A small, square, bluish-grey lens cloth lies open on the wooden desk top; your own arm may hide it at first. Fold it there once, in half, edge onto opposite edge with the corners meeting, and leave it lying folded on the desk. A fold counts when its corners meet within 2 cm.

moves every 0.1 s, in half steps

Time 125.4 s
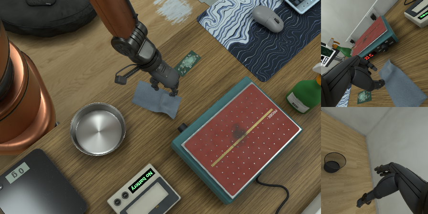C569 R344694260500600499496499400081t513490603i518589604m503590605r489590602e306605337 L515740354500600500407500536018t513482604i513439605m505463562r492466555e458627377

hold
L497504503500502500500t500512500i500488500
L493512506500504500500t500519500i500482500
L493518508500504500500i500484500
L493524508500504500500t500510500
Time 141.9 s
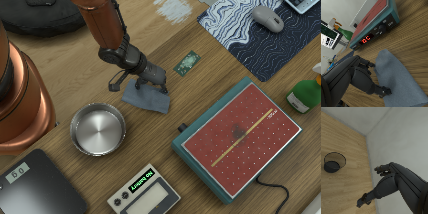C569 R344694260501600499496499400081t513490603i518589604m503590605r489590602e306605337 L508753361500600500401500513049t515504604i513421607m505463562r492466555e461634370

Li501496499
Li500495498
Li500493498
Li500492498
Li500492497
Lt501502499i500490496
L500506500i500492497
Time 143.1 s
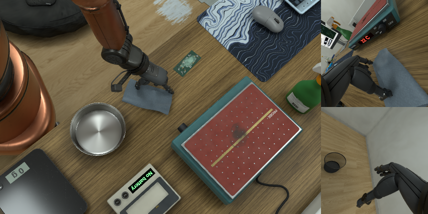C569 R344694260501600499496499400081t513490603i518589604m503590605r489590602e306605337 L509754361498600500401498513059t516508602i513409603m505463562r492466555e461635370

L507504498
hold
hold
Lt499499500
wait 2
Li501497499
Lt499499501
hold
Lt498498501i500497499
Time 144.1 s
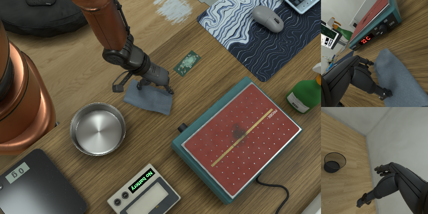C569 R344694260501600499496499400081t513490603i518589604m503590605r489590602e306605337 L510754361499600500401499513057t516507603i513412604m505463562r492466555e461635370

Li500497499
hold
Lt498499500
Li500501500
hold
Lt498499500i500502501
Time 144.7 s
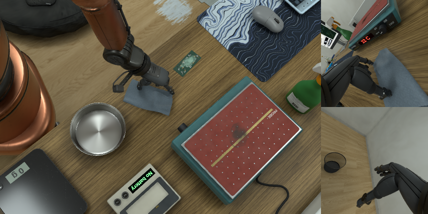C569 R344694260501600499496499400081t513490603i518589604m503590605r489590602e306605337 L510754361498600500401498513057t515507603i513410603m505463562r492466555e461635370

hold
hold
hold
Lt497499500
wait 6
Lt497499500
Li499501500
hold
hold
hold
hold
Li501501500
hold
Li501500500
hold
hold
Lt498499500i500502500
Li500503501
Li500504501
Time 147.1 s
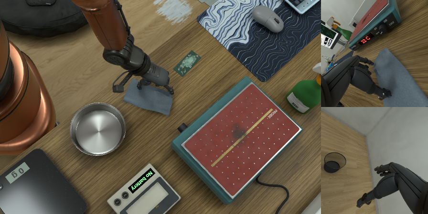C569 R344694260501600499496499400081t513490603i518589604m503590605r489590602e306605337 L510754361499600500401499513056t513507603i513413604m505463562r492466555e461635370

Li500504501
Li500505501
Lt499499500i500506502
Li500506502
Li500507502
hold
Lt500499500i500506501
hold
Lt501499500
Li501505501
hold
Lt501500500
Lt502500500
hold
Lt502500500
Lt502500500
hold
hold
Li500505501
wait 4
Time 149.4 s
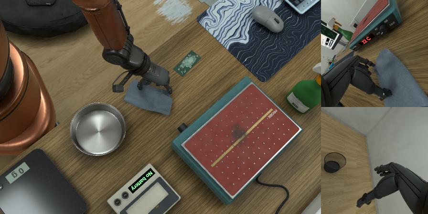C569 R344694260501600499496499400081t513490603i518589604m503590605r489590602e306605337 L510754361500600500401500513053t515506603i513419606m505463562r492466555e461635370

L497492501
L495476502
L495462502500506500500t498502501i500499500
L490458503501512498500t498503501i500491498
L485464505501522498500t498503501i500489498
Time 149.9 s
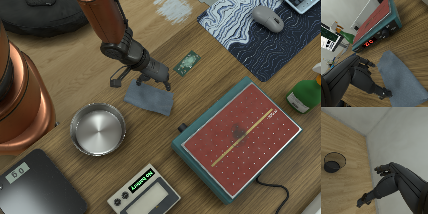C569 R344694260501600499496499400081t513490603i518589604m503590605r489590602e306605337 L509747361500600500401500517054t514508603i513420606m505463562r492466555e458629372

L478472506500530500500t499502500i500491498
L477482508500532500500t499501500
L478492506500530500500
L486498503500520500500
hold
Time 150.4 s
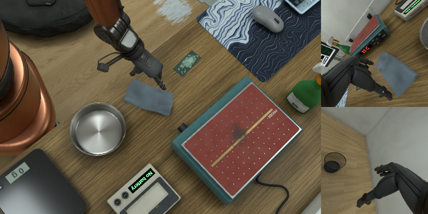C569 R344694260501600499496499400081t513490603i518589604m503590605r489590602e306605337 L504743363500600501409500541061t513510603i513411604m505463562r492466555e457625381

hold
hold
L505500483503500510500
L510502465508500518500
L513508451509500521500
